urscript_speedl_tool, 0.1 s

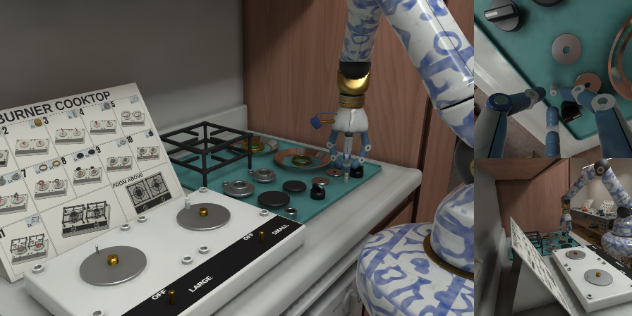R 269 415 1019, 0 100 -1, 28 1 96, 23, tips 0 -19 147, 17 10 147, -17 9 146. Base. Camera 472, -1 36 93, 100 2 0

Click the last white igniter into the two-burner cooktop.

speedl(in_tool([-0.003, -0.001, 0.006, 0.00, 0.00, 0.00]), a=5)
rq_move(214)
set_thumb([0.000, 0.000, 0.000])
set_index([0.000, 0.000, 0.000])
set_middle([0.000, 0.000, 0.000])
set_base([0.000, 0.000, 0.00])
